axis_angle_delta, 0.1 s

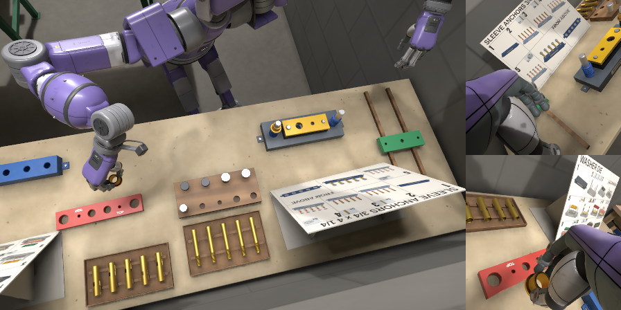R 341 -489 144, 0 0 -100, 25 -97 0, 21, tips 15 28 124, 24 63 126, 6 65 125, -10 43 56. L 505 439 208, 0 0 -100, -71 71 0, 50, tips 15 -14 124, 24 -79 125, 6 -79 125, -10 -40 66. Base. Camera 657 -340 920, -23 21 -95, 56 82 4

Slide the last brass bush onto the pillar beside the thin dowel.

right position: 3.0 2.2 0.4; rotation: 0.04 -0.05 1.00 8.0; gripper: 0.6; thumb: 0.1 1.0 -0.2; index: -0.1 -0.4 -0.1; middle: 0.1 -0.5 -0.2; ring: 0.0 -0.1 0.1
left position: 0.0 0.0 0.0; gripper: 5.0; thumb: 0.0 0.0 0.0; index: 0.0 0.0 0.0; middle: 0.0 0.0 0.0; ring: 0.0 0.0 -0.1
base: 0.0 0.0 0.0
